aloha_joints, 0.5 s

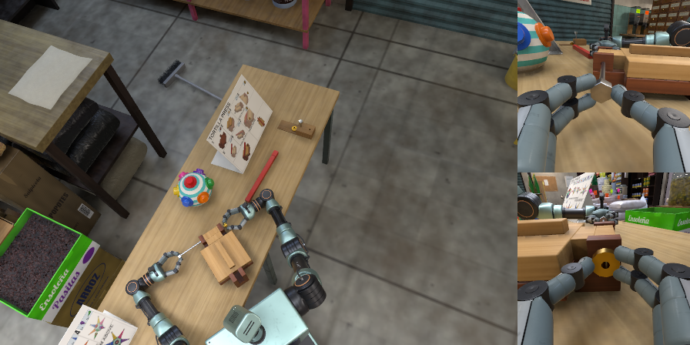R joints 37 14 46 100 -100 -7, 591 -141 55, 0 100 0, 100 0 0, 18, tips 0 -18 145, 12 19 146, -12 17 146. L joints 34 14 51 103 -97 -4, 587 136 59, 4 -100 3, -100 -4 0, 14, tips 0 15 145, 12 -16 146, -12 -15 146. Torso joints 598. Base. Camera -145 -68 1845, 43 -17 -88, -55 -83 -11
[0.590, 0.246, 0.893, 1.796, -1.691, -0.072, 0.11, 0.000, 0.015, 0.145, 0.012, -0.016, 0.146, -0.012, -0.015, 0.146, 0.654, 0.246, 0.795, 1.752, -1.743, -0.113, 0.15, 0.000, -0.018, 0.145, 0.012, 0.019, 0.146, -0.012, 0.017, 0.146, 0.598, 0.000, 0.000, 0.000]

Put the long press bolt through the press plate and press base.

[0.600, 0.217, 0.882, 1.777, -1.680, -0.191, 0.00, 0.000, -0.008, 0.133, 0.012, 0.005, 0.137, -0.012, 0.004, 0.138, 0.653, 0.246, 0.797, 1.752, -1.743, -0.112, 0.03, 0.000, 0.006, 0.134, 0.012, -0.004, 0.136, -0.012, 0.000, 0.140, 0.598, 0.000, 0.000, -0.001]
